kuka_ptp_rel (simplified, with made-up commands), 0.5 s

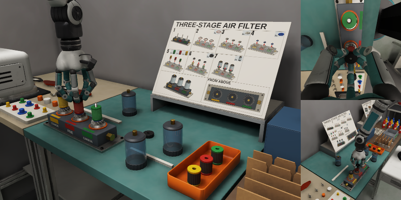R joints -13 19 141 0 21 -110, 382 77 127, 0 0 -100, -55 83 0, 30, tips 0 -23 146, 22 -7 146, 13 19 146, -14 19 147, -22 -7 146. Torso joints 804. Base. Camera -79 -615 391, 72 61 -33, 64 -77 -3

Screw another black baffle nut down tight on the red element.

PTP_REL {A1 0.08, A2 0.28, A3 -0.24, A4 0.09, A5 0.12, A6 56.36}
GRIP(15.1)
SET_index({index_x 0.5, index_y -1.0, index_z 0.2})
SET_little({little_x -0.6, little_y 1.0, little_z 0.2})
